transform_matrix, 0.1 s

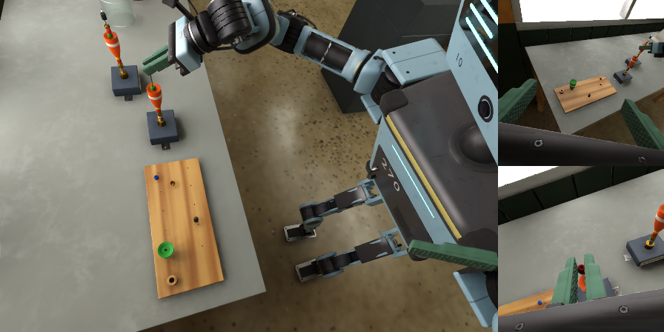R 668 -373 246, 81 -10 -58, -12 -99 0, 11. L 423 177 415, 74 -50 -44, -56 -83 -1, 110. Base. Camera 633 117 680, -25 -42 -87, -96 25 15
right matrix: 0.571 -0.117 0.812 0.668 -0.069 -0.993 -0.095 -0.373 0.818 -0.002 -0.576 0.246; gripper: 0.011
left matrix: 0.360 -0.562 0.745 0.423 -0.251 -0.827 -0.502 0.177 0.898 -0.006 -0.439 0.415; gripper: 0.110
base: 0.000 0.000 0.000

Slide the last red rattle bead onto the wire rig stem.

right matrix: 0.572 -0.118 0.812 0.668 -0.069 -0.993 -0.095 -0.373 0.817 -0.002 -0.576 0.243; gripper: 0.000
